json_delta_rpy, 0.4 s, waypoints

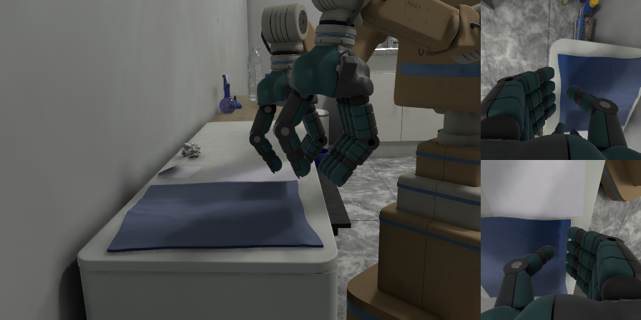R 671 -47 68, 3 3 -100, -75 66 0, 22, tips 0 -26 180, 43 22 183, 14 22 183, -14 22 183, -43 22 183. L 772 120 111, 16 -3 -99, 78 -62 14, 23, tips 0 26 181, 43 -23 183, 14 -23 183, -14 -23 183, -43 -23 183. Camera 1286 561 292, -61 -75 -25, -77 64 -4

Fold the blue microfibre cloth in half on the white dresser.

{"right": {"position": {"x": 2.8, "y": 1.4, "z": -37.5}, "rotation": {"roll": -1.7, "pitch": 2.0, "yaw": -0.4}, "grip": 0.15, "thumb": {"thumb_x": 0.0, "thumb_y": -0.5, "thumb_z": 0.4}, "index": {"index_x": 0.0, "index_y": 0.4, "index_z": 0.1}, "middle": {"middle_x": 0.0, "middle_y": 0.4, "middle_z": 0.1}, "ring": {"ring_x": 0.0, "ring_y": 0.4, "ring_z": 0.1}, "little": {"little_x": 0.0, "little_y": 0.4, "little_z": 0.1}}, "left": {"position": {"x": 0.0, "y": -0.1, "z": 0.0}, "grip": 0.15, "thumb": {"thumb_x": 0.0, "thumb_y": 0.1, "thumb_z": -0.3}, "index": {"index_x": 0.0, "index_y": -0.4, "index_z": 0.1}, "middle": {"middle_x": 0.0, "middle_y": -0.4, "middle_z": 0.1}, "ring": {"ring_x": 0.0, "ring_y": -0.4, "ring_z": 0.1}, "little": {"little_x": 0.0, "little_y": -0.4, "little_z": 0.1}}}
